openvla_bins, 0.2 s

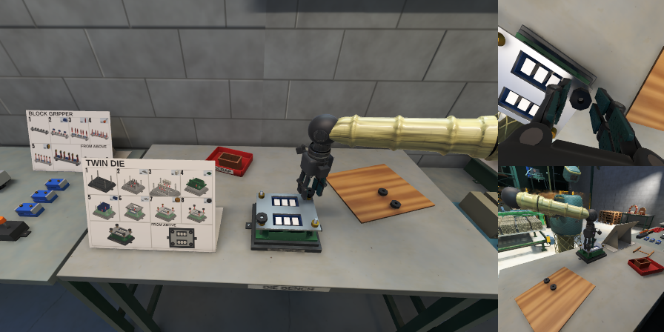R 210 81 742, 0 79 62, 96 -17 21, 45. Base. Camera 659, 0 -79 -62

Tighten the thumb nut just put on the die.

128 128 128 128 98 105 102 128 128 128
